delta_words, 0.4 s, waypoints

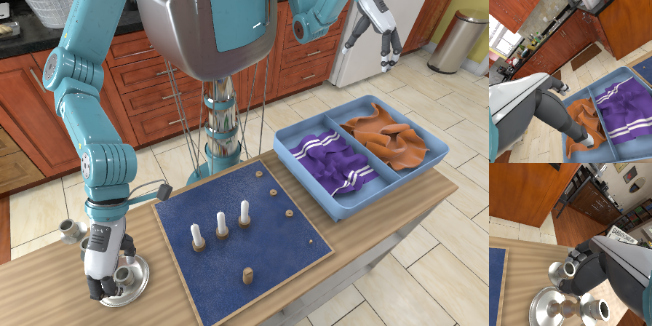R -222 528 180, -1 100 1, -21 1 -98, 37, tips 16 21 124, 23 73 125, 5 72 125. L 316 341 659, 0 100 0, -69 0 72, 96, tips 15 12 123, 21 -106 124, 4 -106 125. Base. Camera 713, 1 75 66, 100 -2 0

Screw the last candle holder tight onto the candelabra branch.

R right 1 up 2 ccw 44 tipright 1 close 5t500505501i500495500m501496501 L right 0 tipaway 0 B500500500
